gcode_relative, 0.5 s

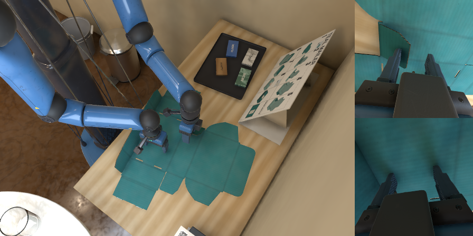R 344 -100 815, 0 0 -100, 100 5 0, 75. L 453 -13 851, 0 -10 -100, 5 -99 10, 50. Base. Camera 667 -453 1912, -24 41 -88, 90 44 -4

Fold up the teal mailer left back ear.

T1 G91 G1 X0.0 Y0.0 Z0.0 A0.0 B0.0 C0.0 S75.2
T2 G91 G1 X0.8 Y-6.5 Z-11.0
